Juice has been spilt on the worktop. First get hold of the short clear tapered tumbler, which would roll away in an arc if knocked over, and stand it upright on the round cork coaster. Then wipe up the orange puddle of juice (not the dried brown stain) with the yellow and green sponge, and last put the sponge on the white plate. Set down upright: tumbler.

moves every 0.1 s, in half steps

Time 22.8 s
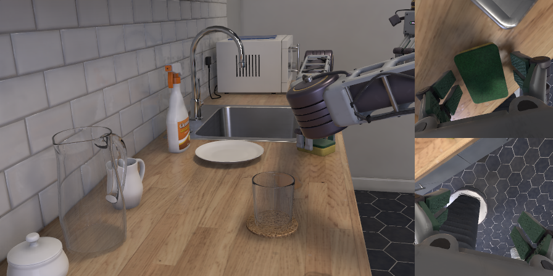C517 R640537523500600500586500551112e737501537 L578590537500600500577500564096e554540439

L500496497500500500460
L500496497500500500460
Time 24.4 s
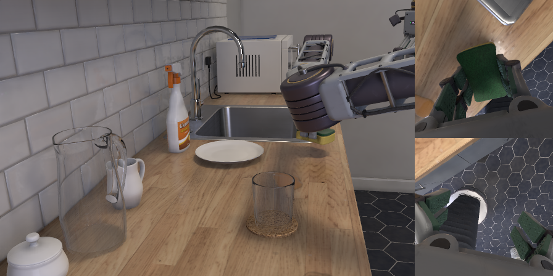C517 R640537523500600500586500551112e737501537 L576579534500600500577500564052e551536437

L495490491
hold
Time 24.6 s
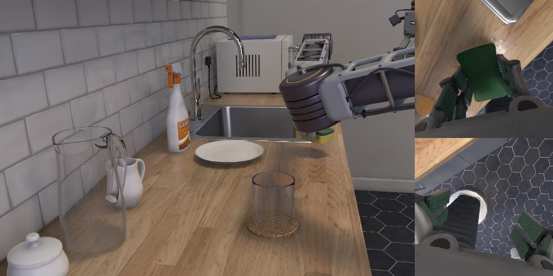C517 R640537523500600500586500551112e737501537 L575579533500600500577500564052e550536436

hold
hold
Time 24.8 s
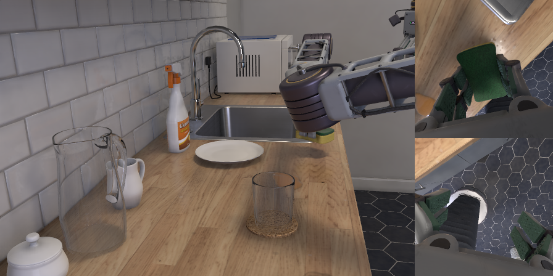C517 R640537523500600500586500551112e737501537 L575579533500600500577500564052e550536436

L495498484500494500500
L484500467500488500500
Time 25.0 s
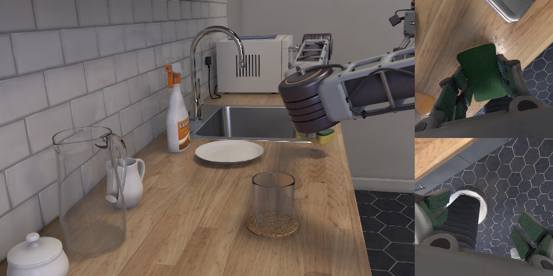C517 R640537523500600500586500551112e737501537 L575579532500600500576500565052e549536435

L468502444500480500500
L456504422500470500500
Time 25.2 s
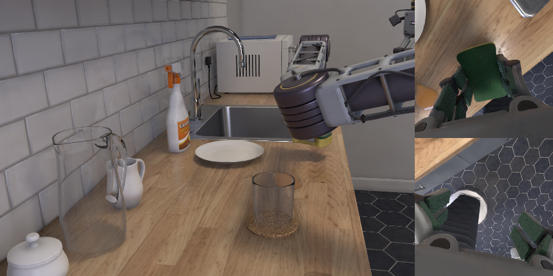C517 R640537523500600500586500551112e737501537 L570579524500600500569500573052e546537430

L450508409500464500500
L448510406500464500500e461504413
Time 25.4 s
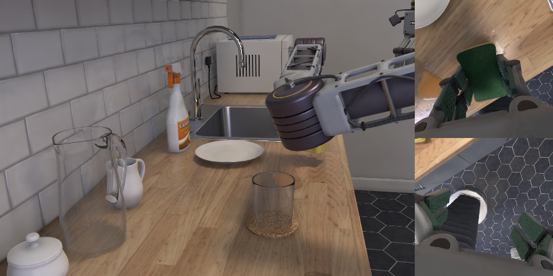C517 R640537523500600500586500551112e737501537 L564581514499600500558500582052e541539420

L448512409499464498500e465498408
L451518413499466498500
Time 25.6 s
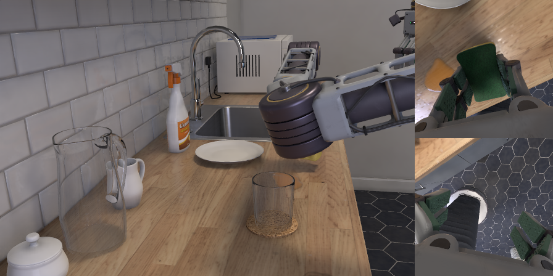C517 R640537523500600500586500551112e737501537 L559582505500600500546500589052e537539409

L464530432497472500500
L477538452498480501500
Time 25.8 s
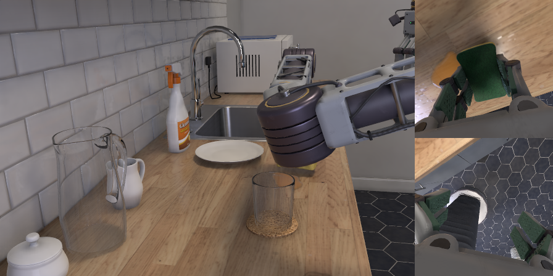C517 R640537523500600500586500551112e737501537 L555586498500600500538500593052e535539401

L483530460500490500500
L485516458499496498500
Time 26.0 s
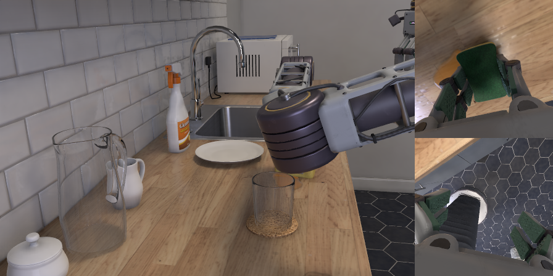C517 R640537523500600500586500551112e737501537 L553589494500600500535500594052e534540396

L485506453
L483502447
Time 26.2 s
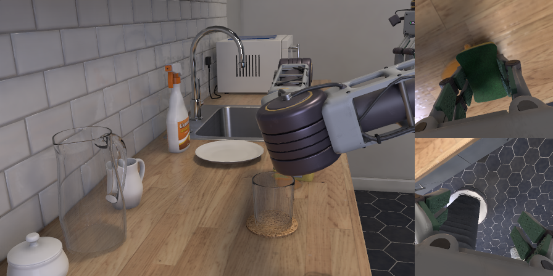C517 R640537523500600500586500551112e737501537 L551590489500600500534500594052e534539391

L482502443
L482502443
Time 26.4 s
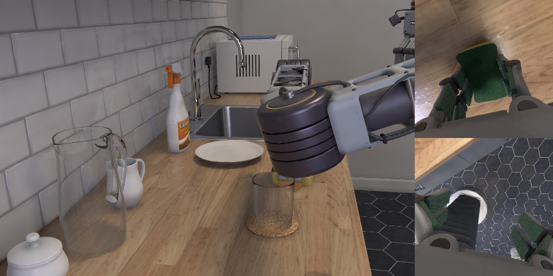C517 R640537523500600500586500551112e737501537 L549590483500600500534500594052e533537385

L481500444
L481500444
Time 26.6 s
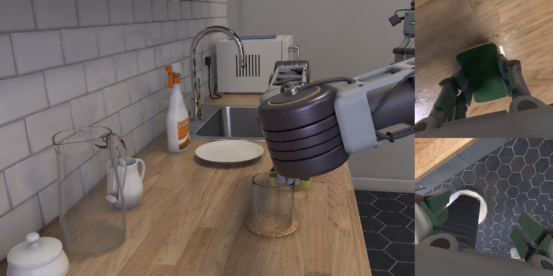C517 R640537523500600500586500551112e737501537 L547590477500600500534500594052e532535378

L479500445
L474500452
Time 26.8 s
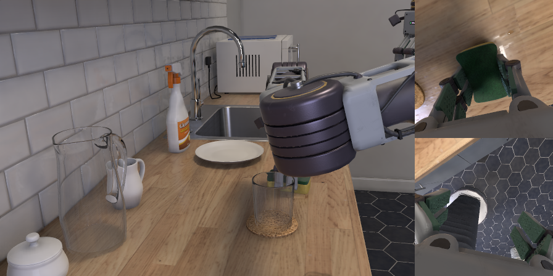C517 R640537523500600500586500551112e737501537 L545590473500600500534500594052e532532372

L470500475
L471500502
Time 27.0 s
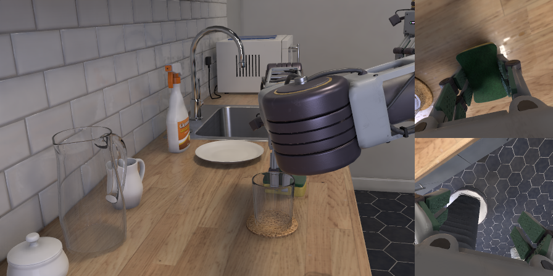C517 R640537523500600500586500551112e737501537 L541590470500600500534500594052e532530369

L485500530
L503498549
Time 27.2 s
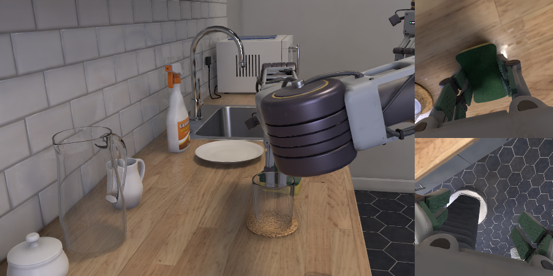C517 R640537523500600500586500551112e737501537 L539590473501600500534500594052e532531372

L516500556
L522500557e500520561
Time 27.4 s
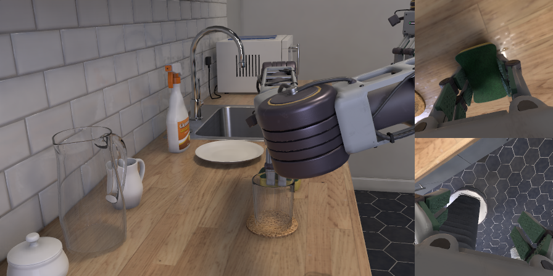C517 R640537523500600500586500551112e737501538 L541590478501600499534501594052e532534378

L524498555
L524498555
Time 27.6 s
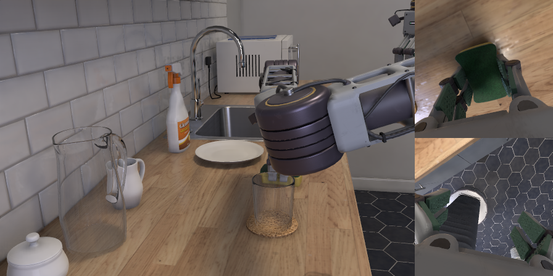C517 R640537523500600500586500551112e737501538 L543590485500600499534501594052e532536384

L524500553
L521496549
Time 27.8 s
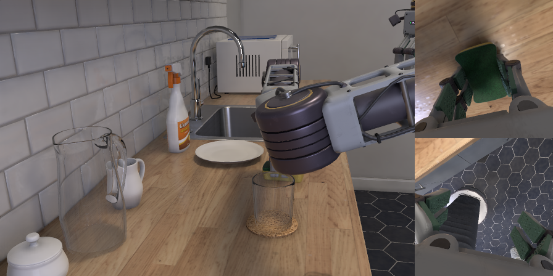C517 R640537523500600500586500551112e737501537 L545590489500600499534501594052e533538390

L513478538
L503460526
